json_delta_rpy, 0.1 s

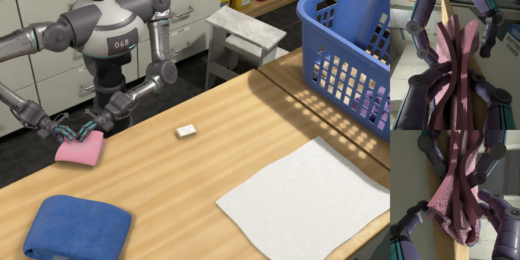R 268 -281 7, 95 29 -14, 13 4 99, 48, tips 0 -32 96, 8 28 97, -8 27 97. L 276 -254 13, 24 -96 -15, -4 15 -99, 9, tips 0 14 96, 8 -6 97, -8 -7 98. Camera 1234 -649 1076, -53 46 -71, 61 79 5

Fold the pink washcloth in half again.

{"right": {"position": {"x": -0.5, "y": -0.1, "z": 0.7}, "grip": 0.48, "thumb": {"thumb_x": 0.0, "thumb_y": 1.1, "thumb_z": 0.0}, "index": {"index_x": 0.0, "index_y": -1.4, "index_z": 0.0}, "middle": {"middle_x": 0.0, "middle_y": -1.4, "middle_z": 0.0}}, "left": {"grip": 0.01}}
